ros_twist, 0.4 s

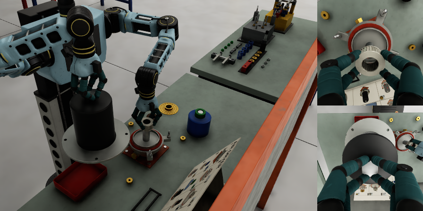R 419 -262 448, 0 0 -100, 1 100 0, 3, tips 19 -9 130, 19 10 128, -19 9 127, -19 -9 127. L 442 -3 168, 0 0 -100, 43 90 0, 33, tips 19 27 130, 19 -23 130, -19 -26 131, -19 23 130. Base. Camera 971 -743 953, -43 67 -61, 83 56 3

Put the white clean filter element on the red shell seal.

right_twist: {linear: {x: 0.000, y: 0.000, z: 0.000}, angular: {x: 0.00, y: 0.00, z: 0.00}}
right_gripper: {position: 0.000}
right_thumb: {thumb_x: 0.000, thumb_y: 0.000, thumb_z: 0.000}
right_index: {index_x: 0.000, index_y: 0.000, index_z: 0.000}
right_middle: {middle_x: 0.000, middle_y: 0.000, middle_z: 0.000}
right_ring: {ring_x: 0.000, ring_y: 0.000, ring_z: 0.000}
left_twist: {linear: {x: -0.002, y: 0.001, z: -0.040}, angular: {x: 0.00, y: 0.01, z: 0.00}}
left_gripper: {position: 0.019}
left_thumb: {thumb_x: 0.000, thumb_y: 0.000, thumb_z: 0.000}
left_index: {index_x: 0.003, index_y: -0.003, index_z: -0.001}
left_middle: {middle_x: 0.003, middle_y: 0.001, middle_z: 0.000}
left_ring: {ring_x: 0.003, ring_y: 0.001, ring_z: 0.002}
cmd_vel: {linear: {x: 0.000, y: 0.000}, angular: {z: 0.000}}
